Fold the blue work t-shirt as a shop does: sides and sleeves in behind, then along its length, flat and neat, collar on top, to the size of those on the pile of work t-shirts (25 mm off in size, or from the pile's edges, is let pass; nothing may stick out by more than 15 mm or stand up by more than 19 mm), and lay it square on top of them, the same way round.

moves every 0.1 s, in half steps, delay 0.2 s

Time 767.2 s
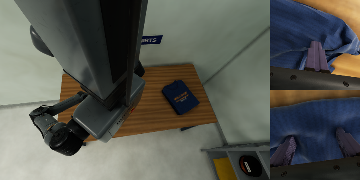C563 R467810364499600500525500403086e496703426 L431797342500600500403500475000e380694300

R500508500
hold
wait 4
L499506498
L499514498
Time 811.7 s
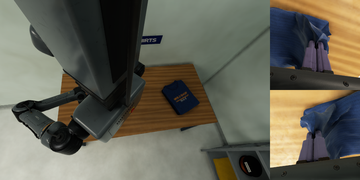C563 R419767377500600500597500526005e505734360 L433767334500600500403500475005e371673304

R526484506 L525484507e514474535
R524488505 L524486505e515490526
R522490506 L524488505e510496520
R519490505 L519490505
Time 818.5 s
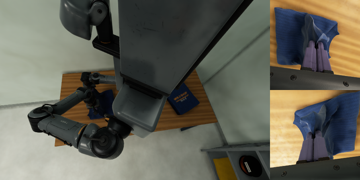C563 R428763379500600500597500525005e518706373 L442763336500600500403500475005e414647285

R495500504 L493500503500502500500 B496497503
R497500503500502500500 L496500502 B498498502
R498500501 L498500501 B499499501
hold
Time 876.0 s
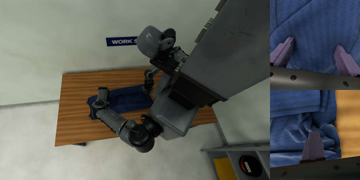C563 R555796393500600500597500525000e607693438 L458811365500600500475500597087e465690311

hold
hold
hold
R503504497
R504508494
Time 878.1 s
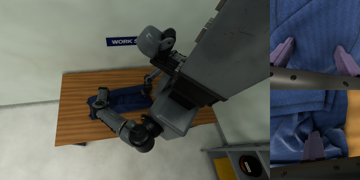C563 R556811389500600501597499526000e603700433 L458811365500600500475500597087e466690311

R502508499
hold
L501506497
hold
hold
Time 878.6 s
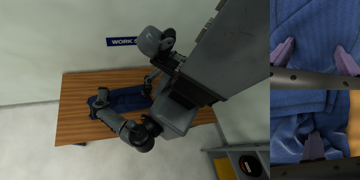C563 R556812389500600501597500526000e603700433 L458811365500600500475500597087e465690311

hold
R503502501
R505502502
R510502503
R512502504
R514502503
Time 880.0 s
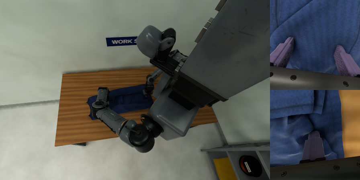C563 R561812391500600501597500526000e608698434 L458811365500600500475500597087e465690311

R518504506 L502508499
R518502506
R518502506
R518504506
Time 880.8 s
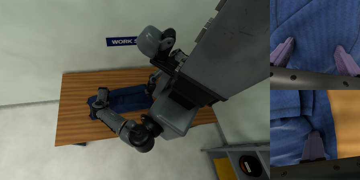C563 R566812393500600501597500526000e612696435 L458811365500600500475500597087e465690311

R514504503
R514502503
R514502503
hold
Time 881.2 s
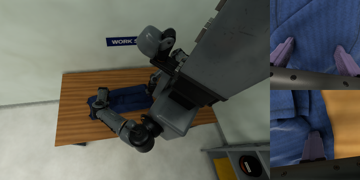C563 R568812393500600501597500526000e613695435 L458811365500600500475500597087e465690311

L502508499
hold
hold
R504490500
R506478500
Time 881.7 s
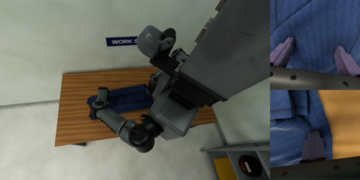C563 R568812393500600501597500526000e614695435 L458811365500600500475500597087e466690312

R503472501
R503468501497500499500
R500466500
R498466501 L502506499
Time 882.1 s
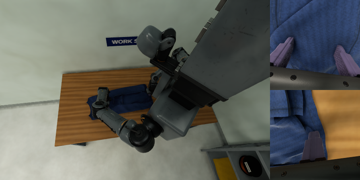C563 R569806393500600500597500526000e615692437 L458811365500600500475500597087e466690311

R493466505
R487468510
R476468514
R466468518
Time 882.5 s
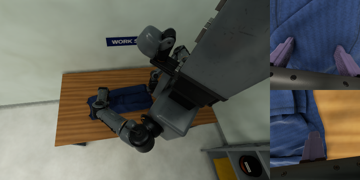C563 R567799394500600500597500526000e616689438 L458811365500600500475500597087e465690311

R459470521
R453472522 L501508497
R453474522
R454474521
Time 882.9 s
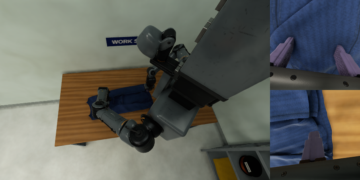C563 R558792399500600500597500526000e611687440 L458811365500600500475500597087e465690311

R459476515
R457478511
R460480508
R460480508e466494505
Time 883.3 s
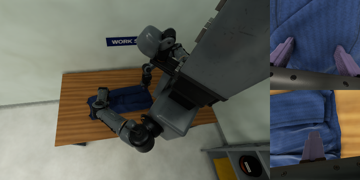C563 R549787402501600500597500526000e604687441 L458811365500600500475500597087e465690311

R462484507
R462486507
R463488504
R468488502
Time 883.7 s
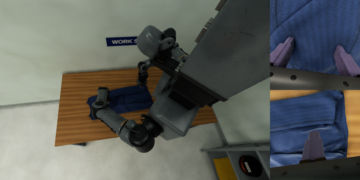C563 R540783404500600500597500526000e597687442 L458811365500600500475500597087e465690311

R470490501
R475494502 L502506499
hold
R498498501 L502508499
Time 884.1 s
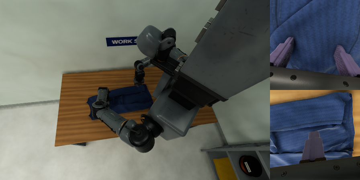C563 R533781404501600500597500526000e591687441 L458811365500600500475500597087e465690311

hold
hold
hold
R507504497
R516508496
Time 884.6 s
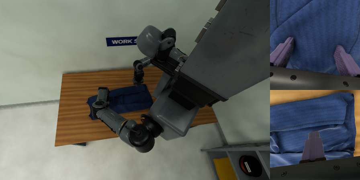C563 R533780404501600500597500526000e591687441 L458811365500600500475500597087e466690312

R519510494
R521510494
R522512491
R524512490
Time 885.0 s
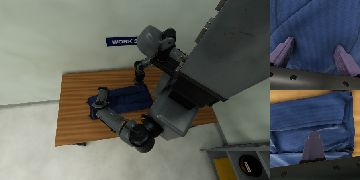C563 R535782403501600500597500526000e594687441 L458811365500600500475500597087e466690312

R524514490
R525518492
R525518492
R524518490
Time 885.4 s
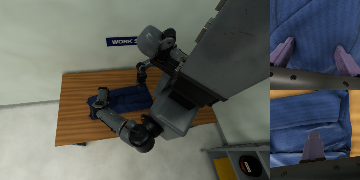C563 R541785401501600500597499526000e597689440 L458811365500600500475500597087e466690312

R524522490
R522522491501502502500 L501506497
R525522492
R524524490
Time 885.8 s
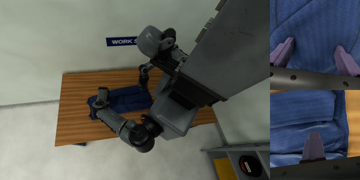C563 R546789399500600500597500526000e601690440 L458811365500600500475500597087e465690311

R520526492
R519526492
R520526492
R520526490
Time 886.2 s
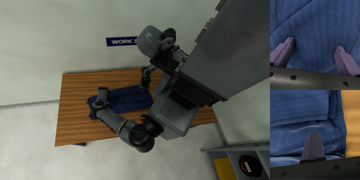C563 R550795398500600500597500525000e604692439 L458811365500600500475500597087e465690311

R517526493
R515528494
R511528495
R507528497
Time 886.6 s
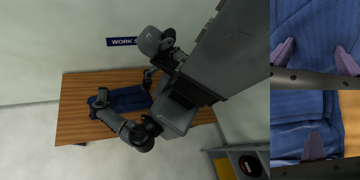C563 R554801396500600500597500525000e606694437 L458811365500600500475500597087e465690311

R503528497
R499526498
R500524500
R501522502e490506497
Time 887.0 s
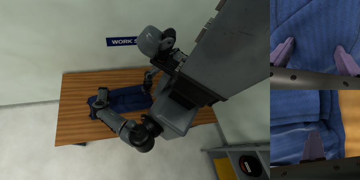C563 R555807395500600500597500525000e606696435 L458811365500600500475500597087e465690311

R500520500
R500516500
hold
R502504499
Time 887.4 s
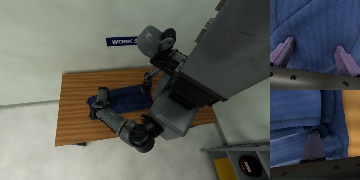C563 R555812395500600500597500525000e604698435 L458811365500600500475500597087e465690311

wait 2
L501508497
R504502500
R507502501
R509502501 L502506499
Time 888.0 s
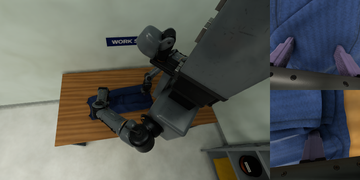C563 R555812395500600500597500525000e604698435 L458811365500600500475500597087e465690311

R512502502
R514504503
R514502503
R515502505
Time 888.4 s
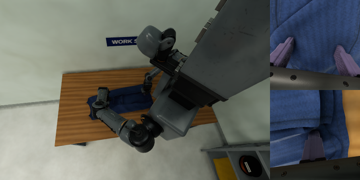C563 R556812396500600500597500525000e606697435 L458811365500600500475500597087e465690311

R515504505
R517502504
R519502503
R517502504
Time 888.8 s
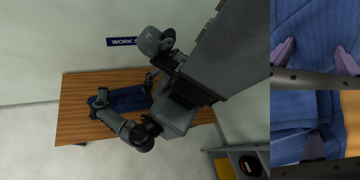C563 R558812397499600500597501525000e608696435 L458811365500600500475500597087e465690311

R515502505
R518502506
R518502506
R515502505
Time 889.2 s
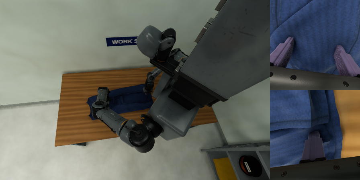C563 R561812397499600500597501525000e610695436 L458811365500600500475500597087e465690311

R513502505
R513504505
R513502505
R514502503
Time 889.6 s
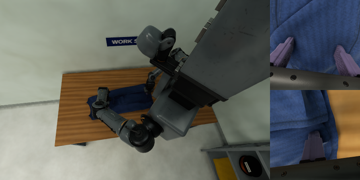C563 R563812398499600500597501525000e611694436 L458811365500600500475500597087e465690311

R512504504
hold
hold
hold
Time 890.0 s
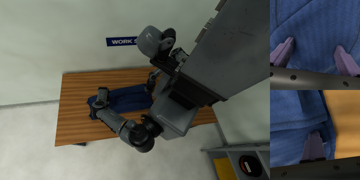C563 R564812399499600500597501525000e612694436 L458811365500600500475500597087e465690311

hold
R504492500
R509484501 L501508497
R507478501
R504476500
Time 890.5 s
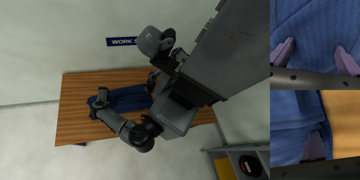C563 R565810399500600500597500525000e613693437 L458811365500600500475500597087e465690311

R500472500500498500500
R500472500
R497470503
R494470507501500497500
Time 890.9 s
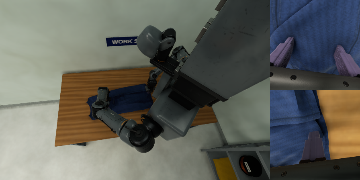C563 R566804399500600500597500526000e615690438 L458811365500600500475500597087e465690311

R488470513
R482470518
R480472521
R479474522
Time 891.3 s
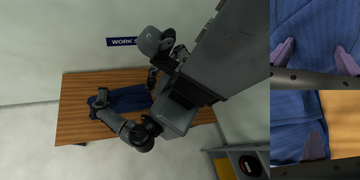C563 R563798402501600501597499526000e614687440 L458811365500600500475500597087e465690311

R479476524
R482478525
R482482525
R484484524
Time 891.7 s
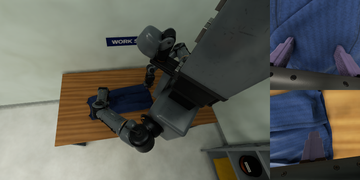C563 R558792407501600501597499526000e613685441 L458811365500600500475500597087e465690311

R485486521
R489488520
R491490519
R490494517
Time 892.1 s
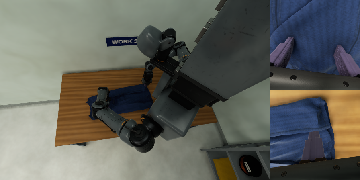C563 R555789411501600500597499526000e612683442 L458811365500600500475500597087e465690311

R495498509
hold
hold
R500500500500502500514 L502486499
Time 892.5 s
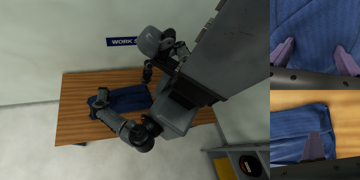C563 R553788414501600501597499526000e611682442 L458811365500600500475500597087e465690311

R500502500498502501507 L501466497
R499504498498502501500 L499452498
R499504498500504500509 L500448500
R499504498500506500500 L500454500500498500500
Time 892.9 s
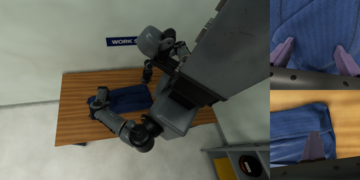C563 R554788414500600500597500524004e612682442 L458805364500600500475500597087e461686309

R499504498500506500506 L502462499500496500503
R499506498500504500500 L508470499500490500500
R497506497500504500505 L514476498500484500496
R498506496500506500500 L525480498500480500500
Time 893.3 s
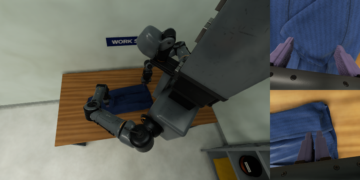C563 R553789413501600500598500521010e611683442 L459796364500600500471500596087e456681306

R499506498500506500503 L535480496500480500491
R499506498500506500500 L544482497500478500500
R497504497501506502504 L552484496499478498495
R498504496500506500500 L562484498499478498500e503502503
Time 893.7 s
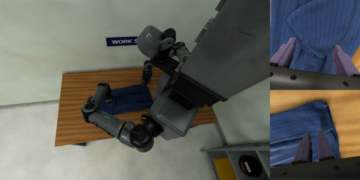C563 R553791413501600500599499516017e611684442 L466791364499600500456500590078e455680304

R501506497500506500503 L568486496500476500495e505504507
R499506498500506500500 L570488497500476500500
R498506496500506500504 L569492495500476500496
R498506496500506500500 L568494496500476500500
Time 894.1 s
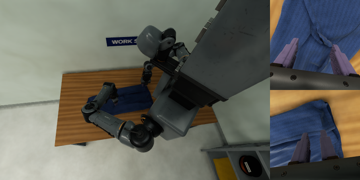C563 R553792412500600500599500511024e611685441 L481788363500600500441500581068e456682304

R499506498500506500500 L564498498500476500496
R499504498500506500500 L562500498500476500500
R497504499500504500505 L562502498499478498496
R497504499500504500500 L559500497499478498500
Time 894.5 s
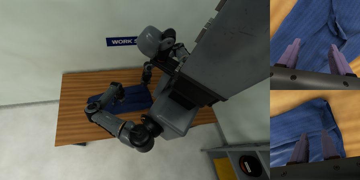C563 R552793411500600500600500507028e610686441 L495787363499600500427499568060e460686306

R499504498500504500500 L559502497500476500497
R500504500500504500500 L557502496500476500500
R500502500 L559502497500478500497
R499502498500502500500 L558502498500478500500e528516521
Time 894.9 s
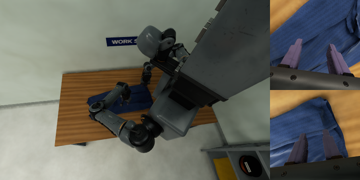C563 R552794411500600500600500504033e610687441 L508788362500600500416500554053e465691309

R499500498500502500505 L560504499500478500497e528506527
R500500500 L558504498500478500500e528502532
Re499494503 L556504499500478500497e528496536
L555506497500478500500e531504528
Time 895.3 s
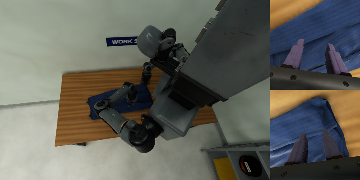C563 R552794411500600500600500503033e610687441 L521788362500600500408500539047e471694315

R498500501501500502505 L553506498500480500500e534514519
R502500499500498500497 L552508496499480498500
R502500499 L551508498499480498495
R498500501500500500500 L548510500500482500500
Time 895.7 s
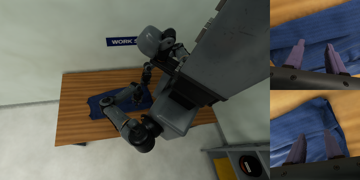C563 R552794411500600500600500503038e609686441 L533790361500600500403500523044e478696320

R500500500 L548510500500484500500
L547510498500484500500
L540510499500484500497
L539510499500486500507
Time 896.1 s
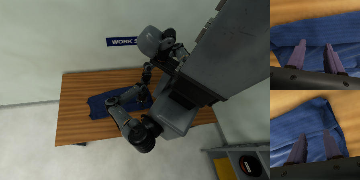C563 R552794411500600500600500503035e609686441 L544792361500600500401500510039e486700322

L536510498500486500500
L532510500500488500500
L528510499500490500500
L517506499500494500500
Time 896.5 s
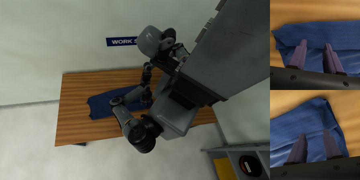C563 R552794411500600500600500503035e609686441 L551794361500600500400500499036e492704323

L506502498500498500503
hold
L498500501500500500496
hold
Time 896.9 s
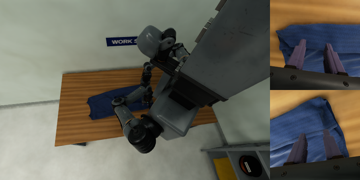C563 R552794411500600500600500503035e609686441 L554795361500600500400500497039e494705323

hold
L500500500500500500506
hold
hold
